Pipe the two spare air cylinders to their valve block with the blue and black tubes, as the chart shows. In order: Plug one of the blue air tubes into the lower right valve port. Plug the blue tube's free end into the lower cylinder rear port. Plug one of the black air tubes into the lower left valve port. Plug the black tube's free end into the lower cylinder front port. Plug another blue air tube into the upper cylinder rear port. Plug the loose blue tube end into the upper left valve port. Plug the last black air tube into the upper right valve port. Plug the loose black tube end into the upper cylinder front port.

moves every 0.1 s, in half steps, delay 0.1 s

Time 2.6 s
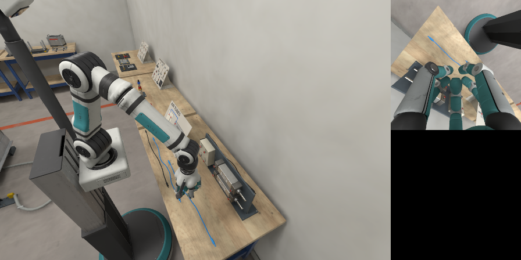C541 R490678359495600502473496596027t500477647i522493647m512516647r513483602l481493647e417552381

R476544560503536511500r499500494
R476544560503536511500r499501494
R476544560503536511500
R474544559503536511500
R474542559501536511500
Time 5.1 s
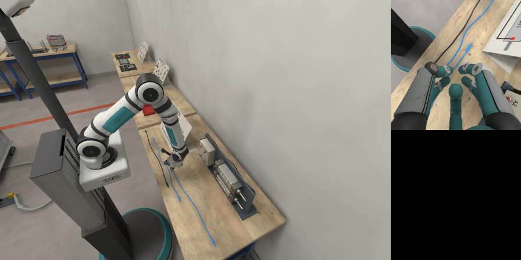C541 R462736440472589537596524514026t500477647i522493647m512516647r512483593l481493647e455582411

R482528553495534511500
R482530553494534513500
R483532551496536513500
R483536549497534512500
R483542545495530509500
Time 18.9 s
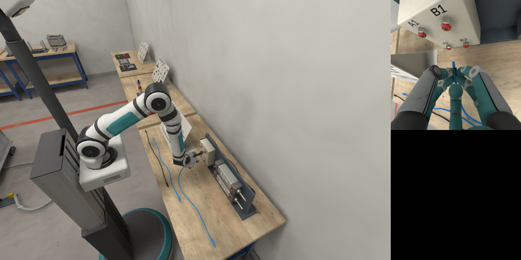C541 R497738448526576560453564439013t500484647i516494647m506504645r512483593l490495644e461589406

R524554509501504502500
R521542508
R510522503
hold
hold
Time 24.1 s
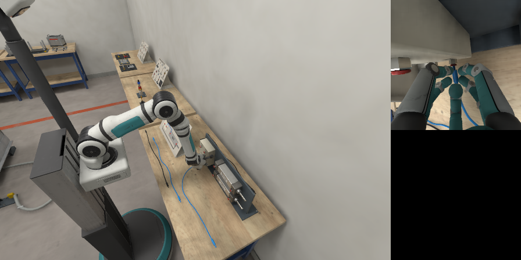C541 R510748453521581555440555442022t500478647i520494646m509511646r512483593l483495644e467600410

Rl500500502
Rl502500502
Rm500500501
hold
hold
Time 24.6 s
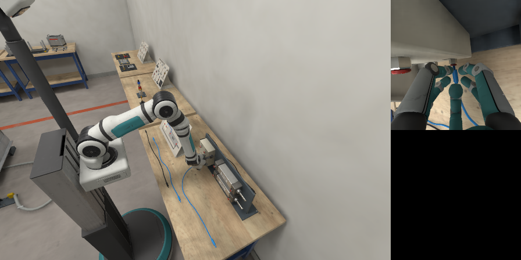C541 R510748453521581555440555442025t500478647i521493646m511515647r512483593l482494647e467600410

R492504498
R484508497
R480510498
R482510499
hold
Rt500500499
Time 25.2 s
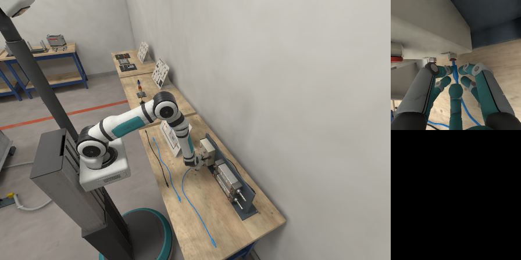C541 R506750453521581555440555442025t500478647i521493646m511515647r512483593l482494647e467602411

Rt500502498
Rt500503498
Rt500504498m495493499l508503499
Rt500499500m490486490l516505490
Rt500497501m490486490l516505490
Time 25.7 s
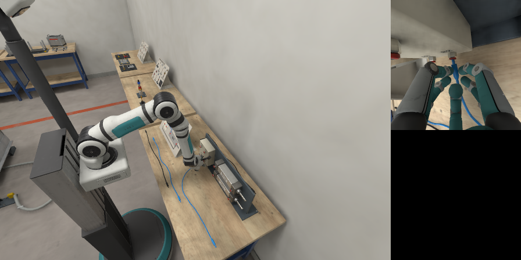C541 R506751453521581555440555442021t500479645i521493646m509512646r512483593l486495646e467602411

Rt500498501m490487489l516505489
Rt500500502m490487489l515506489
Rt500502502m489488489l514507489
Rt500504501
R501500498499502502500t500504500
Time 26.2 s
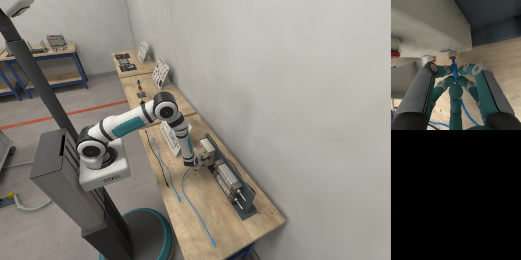C541 R506751453521581555440555442020t500477647i521493646m507508643r512483593l492496642e467602411

Rt500505498
Rt500505495
R501500498500500500500
hold
Rt500499501
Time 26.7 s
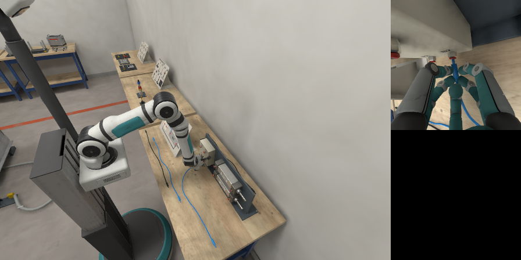C541 R506751453521581555440555442019t500478646i521493646m507508643r512483593l492496642e467602411

hold
R501494498t500500501
R504492501t500502500
R510492503t500504499
R515494505
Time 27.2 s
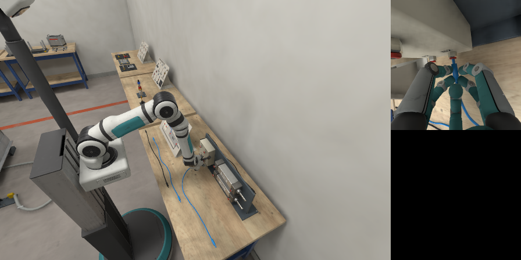C541 R506750453521581555440555442019t500478647i521493646m507508643r512483593l492496642e467601411

R519494506
R519494506
R521494506
R523494507
R523494507
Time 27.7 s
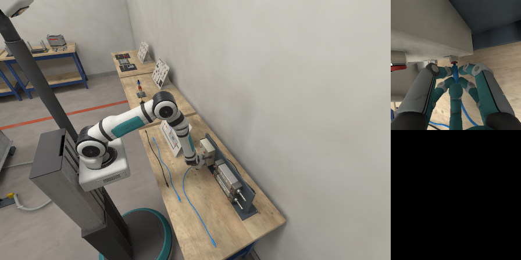C541 R508750454520581555440554442019t500480646i521493646m505511643r512483593l490499642e467602411

R523496507t500496501
Rt500495500
Rt500493500
hold
hold
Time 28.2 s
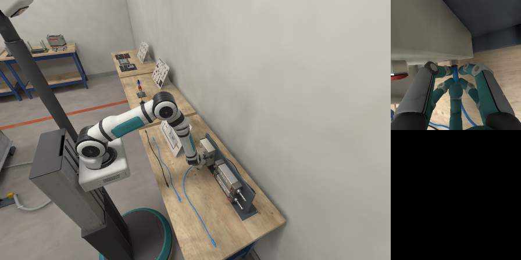C541 R510749454520581555440554442021t500478645i521493646m503513644r512483593l489501643e467602411

R510496503t500497502
R506498502
R500498500
R497498497
R495500496t500503501
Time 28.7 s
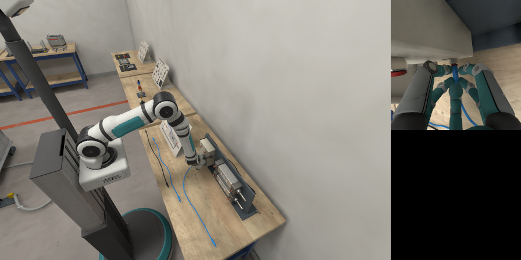C541 R509750454520581555440555442022t500475646i521493646m505510643r512483593l490499642e467602411

R493498496t500503500l515506489
Rm490488489
R497498497t500503499m488489489l514508489
Rt500504498l514509489
Rt500506497
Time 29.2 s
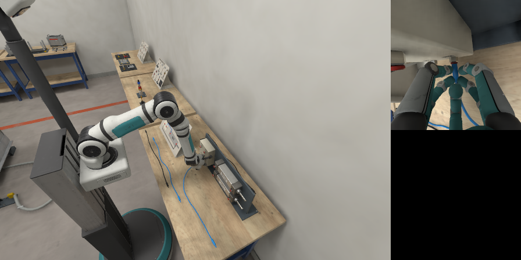C541 R508750454521581555440555442019t500478646i521493646m506508643r512483593l492496642e467602411

Rt500507496m501501498l498500498
Rm505507500l492497500
hold
Rt500503499m504507500l492497500
Rt500500501m505507499l491497500
Rt500497503m503504499
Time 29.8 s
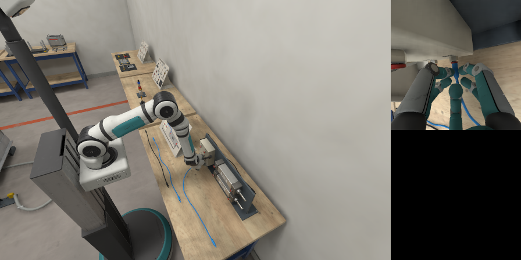C541 R508750454521581555440555442023t500482644i521493646m511515642r512483593l484493641e467602411

Rt500494503l496499501
Rt500492503
Rt500492503
Rt500497501
Rt500502499m499499502l501501502
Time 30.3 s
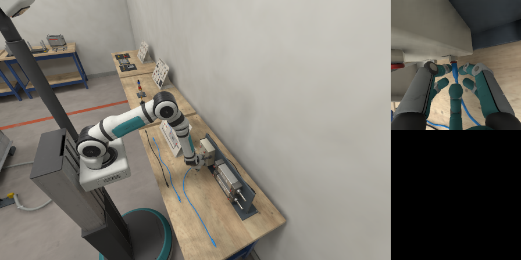C541 R508750454521581555440555442031t500473649i521493646m514518641r512483593l478492642e467602411

Rt500504498m498497502l503502502
Rt500504498m497496502l504502502
R497494495m498498502l502501502
R494472484m500500502l500500502
R491450468499502502500m500501502
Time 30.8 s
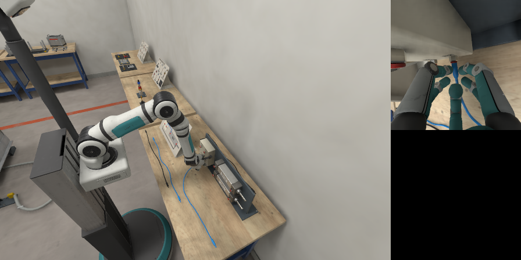C541 R508749453521581555440555442026t500477646i521493646m511516645r512483593l481494645e467601411

R487442444496506505500l500500501
R485450423493510508500m500500501
R485470408492516512500
R486492400489520516500
R484506397487524517500
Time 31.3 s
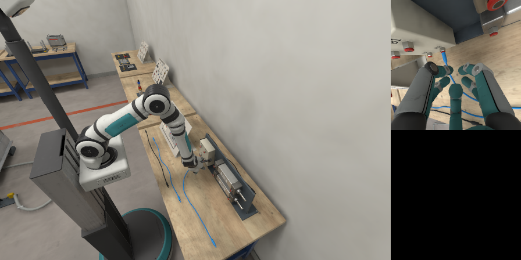C541 R504738435520585549431548446026t500477646i521493646m512517647r512483593l480493646e462588401

R483512397485526516500
R483512397485526516500
R483512397483528514500
R486510400482530511500
R493506404483532509500
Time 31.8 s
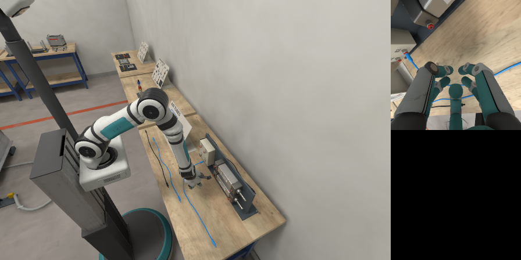C541 R500742404518594531412529462026t500477646i521493646m512516647r512483593l481493646e461585386

R503498411481532507500
R512492418480532503500
R520486427480530498500
R524484438480528496500
R518490460484520497500
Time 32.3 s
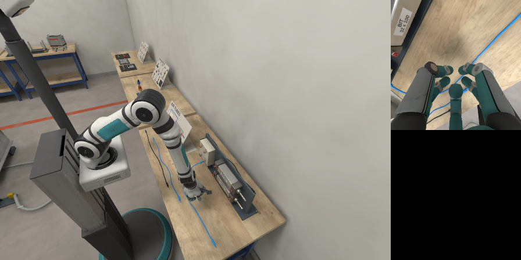C541 R504740384521597511404523482026t500477646i521493646m512516647r512483593l481493646e459583381

R508494479490512499500
R503496488494508500500
R503496490496506499500
R503498490496504499500
R503498488496506499500
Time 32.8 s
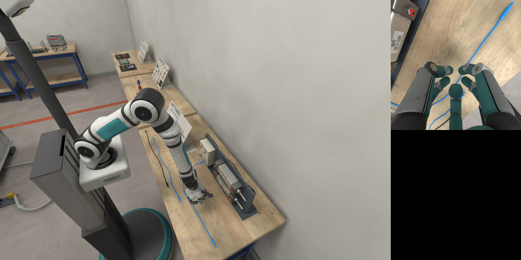C541 R506739379523597502403523491026t500477646i521493646m512516647r512483593l481493646e458582381

R503498488494506498500
R503496488494506498500
R503498490496506499500
R500498487496506499500
R499498477492510500500
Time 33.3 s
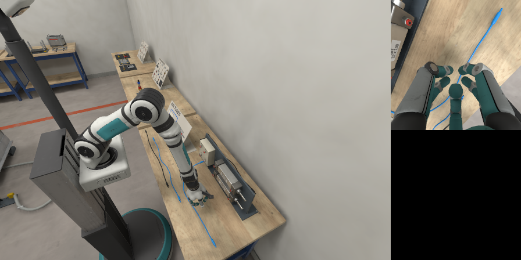C541 R508739375524597496403524495026t500477646i521493646m512516647r512483593l481493646e458582381

R502496465487518500500
R504494457484522499500
R502490451482526497500
R502484444481528494500
R504482443479528492500
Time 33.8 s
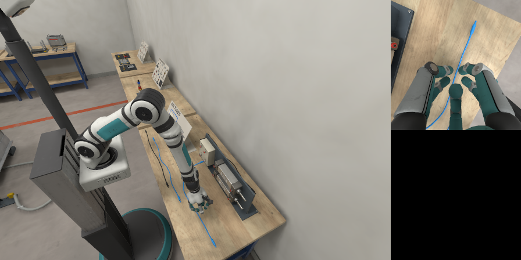C541 R508737364524595480404526510026t500477646i521493646m512516647r512483593l481493646e458582381

R506486445480528490500
R510500451483524489500
R512516460487518488500
R510530474490510491500
R509532484495504494500
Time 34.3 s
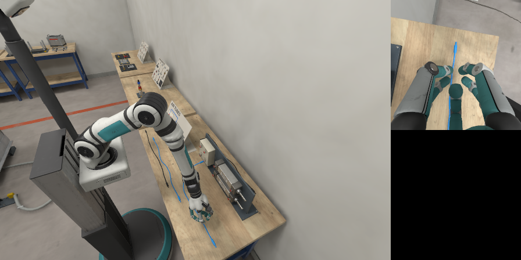C541 R511738351526589462411537525026t500477646i521493646m512516647r512483593l481493646e460585380

R504522493
hold
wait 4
R498498501
hold
hold
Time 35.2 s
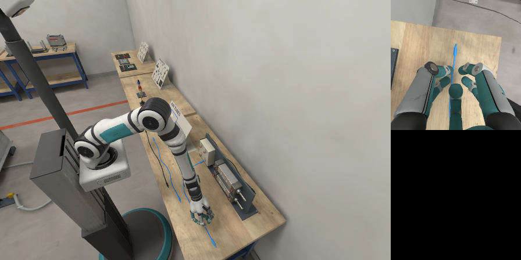C541 R513742350527588460411539525026t500477646i521493646m512516647r512483593l481493646e463590379

R499502498
R511518484498504499500
R526538470498508499500
R532550462501510498500
R530552461501510498500
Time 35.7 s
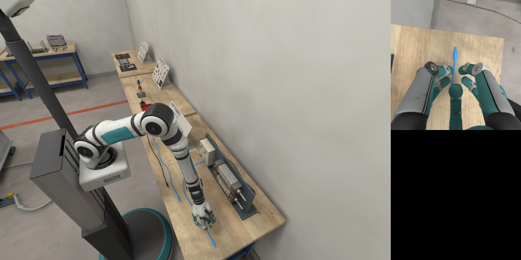C541 R517749345525587459413539529026t500477646i521493646m512516647r512483593l481493646e467598376

R523544465498510499500
R516534473498506499500
R508518486
R501504496501502498500
hold
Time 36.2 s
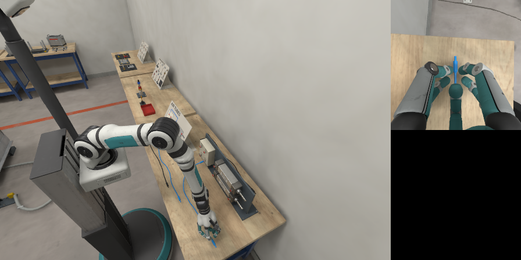C541 R521757339523587457414539533026t500477646i521493646m512516647r512483593l481493646e470607373

R498498501500500500500
hold
R498498499
R499500496
R508516481
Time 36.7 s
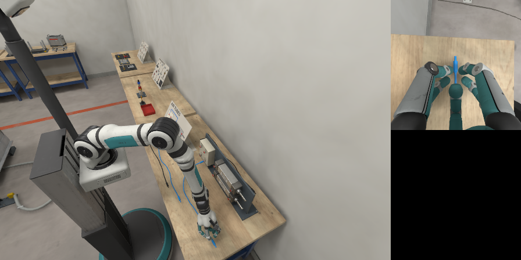C541 R521757338523587457415539534026t500477646i521493646m512516647r512483593l481493646e470607373

R517530470
R514528475
R505518489
R499512498
R499512498
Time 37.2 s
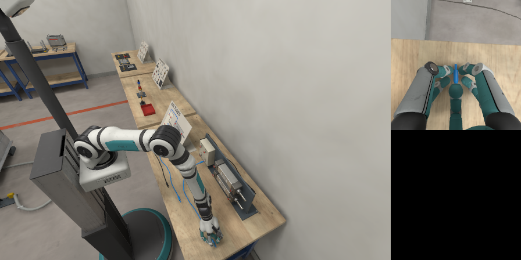C541 R524764334523587457414539534026t500477646i521493646m512516647r512483593l481493646e472615370

R499512498
R498512499
R498508501
Rm499502501l499501501
Rm498504501l497503502
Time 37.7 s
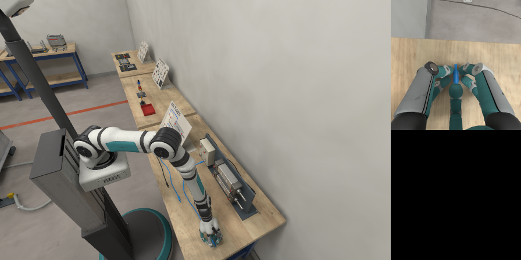C541 R524766334523587457415540534026t500477646i521493646m513514646r512483593l482492646e472617369

Rm497506502l495505503
Rt500506500i494502500m491496499l507507499
Rm490492495l516507490
Rm492492496l515506490
Rm498500500l507502494
Ri499500500m498504502l505504496
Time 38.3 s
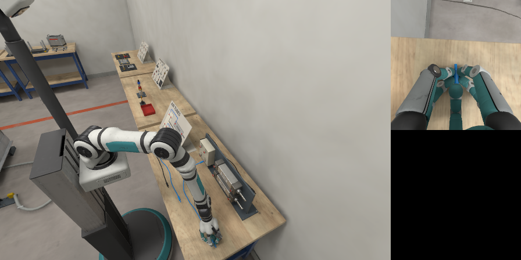C541 R524766334523587457415539534018t500483646i516495647m508510644r512483593l491496642e472617369

Rm499505502
Ri499500500m499506503l506504496
Rm500506503l507503496
Rm501506503l506502496
Rm501506503
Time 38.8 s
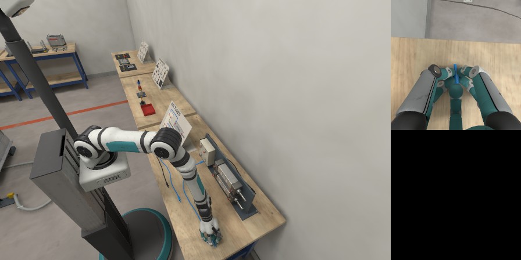C541 R525766334523587457415540534018t500483646i516495647m509511645r512483593l491497642e472617370

Rm502507503
Rm502508504l504502497
Ri498500499m503508504l504501498
Rl503500498
R496500499m504509505l502500499
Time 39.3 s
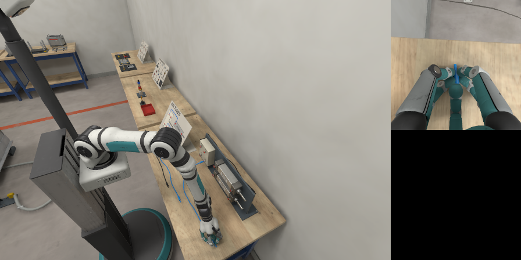C541 R525766334523587457415540534019t500483646i516495647m509511645r512483593l492497641e472617370

R496498499
hold
Ri501500500l504502497
hold
Rl506502496
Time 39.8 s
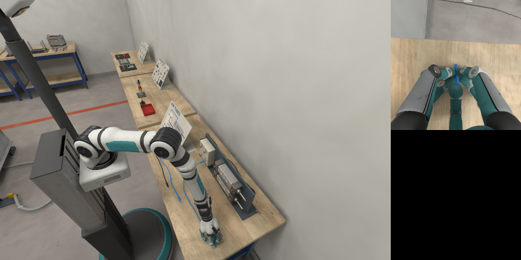C541 R525765334523587457415540534020t500483646i515495646m510513647r512483593l494497640e472616370

Rl506503495
Rl507503495
R498498499l507504494
hold
Rm501505502
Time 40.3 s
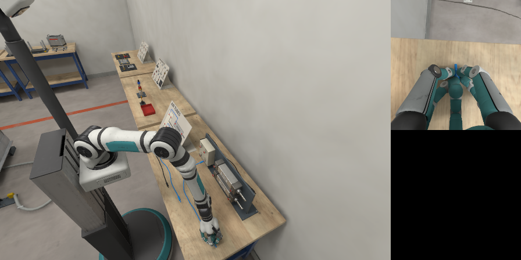C541 R525765334523587457415539534020t500483646i516495646m511513648r512483593l502500634e472616370

Rm498501501l501500499
Rm496499500
Rm501502498l511503487
Rm502503499l512504486
Rm491488493l511504486
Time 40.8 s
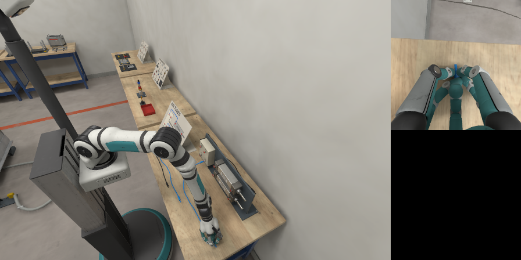C541 R525765334523587457415539534020t500483646i516495646m510513648r512483593l507502629e472616370

Rm490486490l509503486
Rm490486490r500500501l507502488
Rm491487488l506502488
Rt500504498m491488487l505502489
Rt500505498m491489487
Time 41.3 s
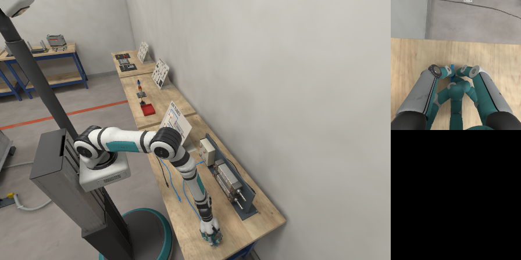C541 R525765334523587457415539534010t500483646i516495646m500499636r513483589l517505615e472616370

Rt500509493m492489486l504503489
Rm493489486
Rt500505495m493489486l503503489
Rt500504496m493489485
Rl503503490
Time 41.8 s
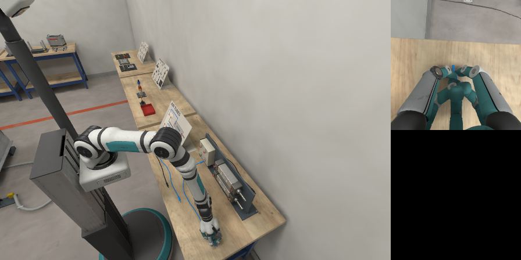C541 R525765334523587457415539534012t500488643i516495646m495495630r514482586l518504611e472616370

Rt500495499i506498500l503503489
hold
Rt500497499m493490485l503503489
Rt500501497
Rt500502497l503504489
Rt500502497m493490485
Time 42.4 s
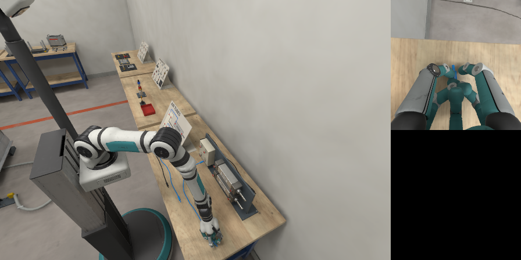C541 R525765334523587457415539534016t500484639i521493646m494493628r514481583l518503607e472616370

Rt500502498
Rl502503489
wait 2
R493480510l502504489
R487464521t500502499
R484456527
R484460525
R490472514t500501499l502503489
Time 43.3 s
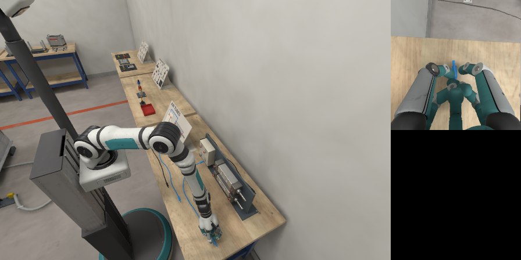C541 R523759337523587457415540534016t500484639i521493646m494493628r513481583l518503606e471610372

Rt500501500
hold
hold
Rt500501500m503504506l499502506
Rm509512512l494501511
